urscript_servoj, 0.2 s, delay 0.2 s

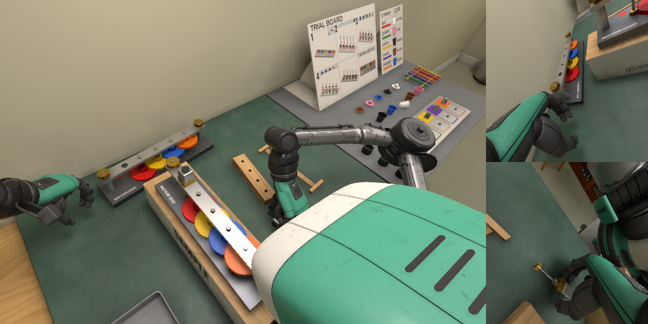R joints 120 55 -87 121 131 -100 -122, 378 -135 21, 12 25 -96, -98 -12 -16, 38, tips 15 20 125, 24 73 125, 6 74 125, -10 40 66, -21 39 60. L joints 113 54 -76 78 106 -73 -30, 656 246 58, 0 0 -100, -59 81 0, 32, tips 15 -23 124, 23 -70 125, 6 -70 126, -10 -41 66, -22 -40 59. Torso joints 85. Base. Camera 201 189 621, 48 -46 -75, -62 -78 8
servoj([2.0914, 0.9663, -1.5124, 2.1177, 2.2793, -1.7443, -2.1228]) # right
rq_move(153) # right
set_thumb([0.015, 0.020, 0.125]) # right
set_index([0.024, 0.073, 0.125]) # right
set_middle([0.006, 0.074, 0.125]) # right
set_ring([-0.010, 0.040, 0.066]) # right
set_little([-0.021, 0.039, 0.060]) # right
servoj([1.9717, 0.9462, -1.3322, 1.3688, 1.8535, -1.2712, -0.5288]) # left
rq_move(171) # left
set_thumb([0.015, -0.023, 0.124]) # left
set_index([0.023, -0.070, 0.125]) # left
set_middle([0.006, -0.070, 0.126]) # left
set_ring([-0.010, -0.041, 0.066]) # left
set_little([-0.022, -0.040, 0.059]) # left
set_torso([0.085])
set_base([0.000, 0.000, 0.0000])

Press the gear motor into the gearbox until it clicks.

servoj([2.0901, 0.9669, -1.5135, 2.1190, 2.2744, -1.7414, -2.1245]) # right
rq_move(195) # right
set_thumb([0.015, 0.029, 0.125]) # right
set_index([0.024, 0.065, 0.125]) # right
set_middle([0.006, 0.065, 0.125]) # right
set_little([-0.021, 0.039, 0.059]) # right
servoj([1.9724, 0.9456, -1.3320, 1.3679, 1.8535, -1.2718, -0.5289]) # left
rq_move(170) # left
set_index([0.024, -0.070, 0.125]) # left
set_little([-0.021, -0.039, 0.059]) # left
